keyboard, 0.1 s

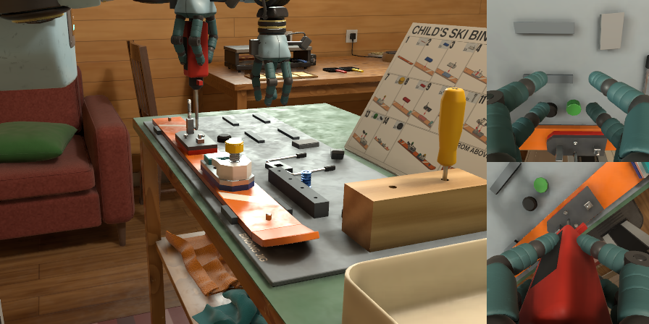R -95 118 1067, -3 100 3, -35 2 -94, 15, tips 21 -15 128, 19 16 128, -19 17 129, -19 -19 130. L 60 211 1142, 0 100 0, 34 0 -94, 39, tips 19 28 131, 19 -28 131, -19 -28 131, -19 28 131. Base. Camera 1140, 0 30 95, 100 0 0

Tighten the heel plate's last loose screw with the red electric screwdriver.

R> a5 f1 s2 e1 x14
